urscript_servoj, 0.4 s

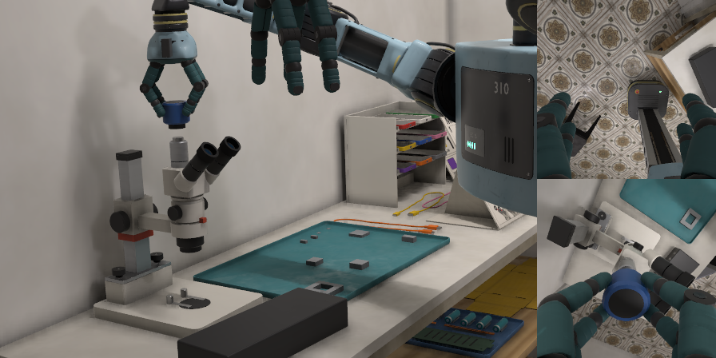R joints 125 56 -106 72 103 -108 -144, 506 -406 383, 1 -1 -100, -93 37 -1, 29, tips 19 -22 130, 19 22 130, -19 22 130, -19 -23 131. L joints 132 34 -102 66 -63 115 -56, 495 238 484, 0 0 -100, 0 -100 0, 112, tips 19 66 131, 19 -66 131, -19 -66 131, -19 66 131. Torso joints 679. Base. Camera 773 1108 567, -27 -94 -20, -96 28 -5
servoj([2.1859, 0.9826, -1.8581, 1.2480, 1.8015, -1.8887, -2.5079]) # right
rq_move(190) # right
set_thumb([0.019, -0.022, 0.130]) # right
set_index([0.019, 0.022, 0.130]) # right
set_middle([-0.019, 0.022, 0.130]) # right
set_ring([-0.019, -0.023, 0.131]) # right
servoj([2.3064, 0.5981, -1.7796, 1.1458, -1.0933, 2.0095, -0.9799]) # left
rq_move(0) # left
set_thumb([0.019, 0.066, 0.131]) # left
set_index([0.019, -0.066, 0.131]) # left
set_middle([-0.019, -0.066, 0.131]) # left
set_ring([-0.019, 0.066, 0.131]) # left
set_torso([0.679])
set_base([0.000, 0.000, 0.0000])

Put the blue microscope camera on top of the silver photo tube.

servoj([2.1723, 1.0096, -1.8568, 1.2882, 1.7970, -1.8680, -2.4898]) # right
rq_move(225) # right
set_thumb([0.018, -0.015, 0.128]) # right
set_index([0.019, 0.009, 0.126]) # right
set_middle([-0.019, 0.010, 0.126]) # right
set_ring([-0.019, -0.008, 0.126]) # right
set_base([0.000, 0.000, -0.0002])
